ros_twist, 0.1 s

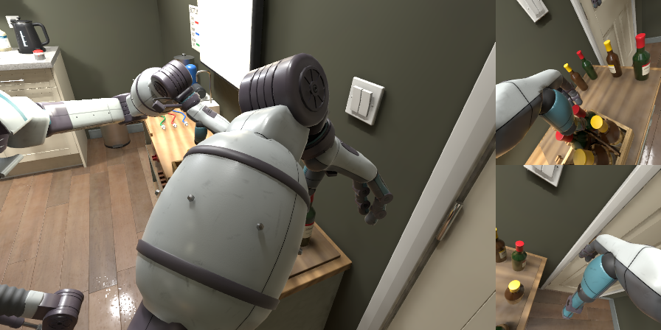R 852 -172 1069, 0 0 -100, 100 0 0, 119, tips 21 -13 152, 30 130 154, 6 130 155. L 678 202 964, 4 -1 -100, -94 34 -4, 33, tips 21 -31 153, 30 -84 154, 6 -84 154. Base. Camera 637 -504 1397, 16 83 -54, 99 -17 4

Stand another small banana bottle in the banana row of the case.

right_twist: {linear: {x: 0.000, y: 0.000, z: 0.000}, angular: {x: 0.00, y: 0.00, z: 0.00}}
right_gripper: {position: 0.119}
right_thumb: {thumb_x: 0.000, thumb_y: 0.000, thumb_z: 0.000}
right_index: {index_x: 0.000, index_y: 0.000, index_z: 0.000}
right_middle: {middle_x: 0.000, middle_y: 0.000, middle_z: 0.000}
left_twist: {linear: {x: 0.000, y: 0.000, z: 0.054}, angular: {x: 0.00, y: 0.00, z: 0.00}}
left_gripper: {position: 0.032}
left_thumb: {thumb_x: 0.000, thumb_y: 0.000, thumb_z: 0.000}
left_index: {index_x: 0.000, index_y: 0.000, index_z: 0.000}
left_middle: {middle_x: 0.000, middle_y: 0.000, middle_z: 0.000}
cmd_vel: {linear: {x: 0.000, y: 0.000}, angular: {z: 0.00}}
